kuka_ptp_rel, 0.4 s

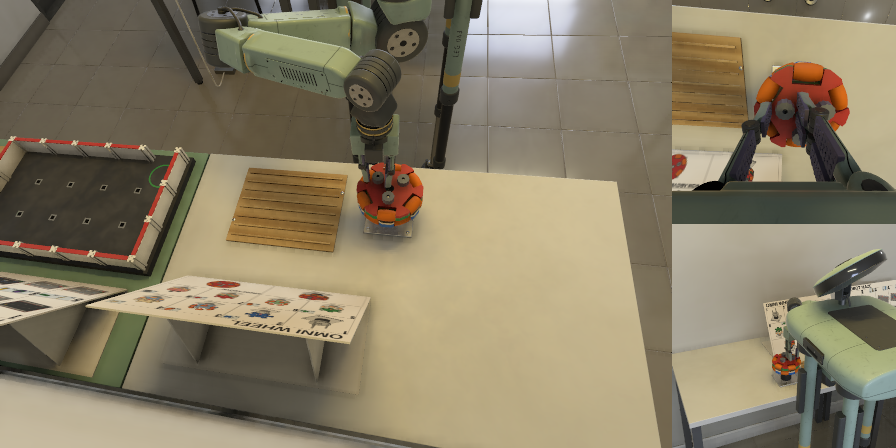R joints 72 100 -68 136 -67 97 -116, 534 -9 137, 0 0 -100, -6 100 0, 32. Torso joints 614. Base. Camera 1018 71 838, -45 -18 -88, -17 98 -12

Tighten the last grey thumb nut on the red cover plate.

PTP_REL {A1 -1.13, A2 -2.41, A3 1.07, A4 -0.04, A5 -0.76, A6 2.58, A7 -32.47}
GRIP(0.0)
